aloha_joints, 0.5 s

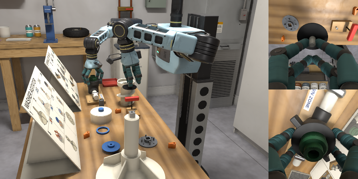R joints 94 34 -99 93 -87 83 -147, 495 -120 91, 0 0 -100, 90 44 0, 64, tips 20 -39 130, 19 41 131, -19 39 131, -19 -39 131. L joints 126 72 -111 112 -67 108 -49, 372 319 230, -21 0 -98, 0 -100 0, 7, tips 19 10 130, 19 -14 131, -19 -7 130, -19 4 130. Torso joints 629. Base. Camera 636 1230 568, -26 -89 -37, -96 27 2
[2.203, 1.250, -1.937, 1.955, -1.169, 1.877, -0.850, 0.06, 0.019, 0.010, 0.130, 0.019, -0.014, 0.131, -0.019, -0.007, 0.130, -0.019, 0.004, 0.130, 1.643, 0.587, -1.736, 1.630, -1.522, 1.444, -2.565, 0.57, 0.020, -0.039, 0.130, 0.019, 0.041, 0.131, -0.019, 0.039, 0.131, -0.019, -0.039, 0.131, 0.629, 0.000, 0.000, 0.000]

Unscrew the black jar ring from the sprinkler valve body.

[2.203, 1.250, -1.937, 1.956, -1.169, 1.877, -0.850, 0.00, 0.019, 0.004, 0.128, 0.019, -0.004, 0.127, -0.019, 0.001, 0.126, -0.019, -0.004, 0.126, 1.638, 0.586, -1.730, 1.625, -1.524, 1.449, -2.728, 0.41, 0.019, -0.036, 0.130, 0.019, 0.036, 0.130, -0.018, 0.034, 0.130, -0.018, -0.034, 0.130, 0.629, 0.000, 0.000, 0.000]
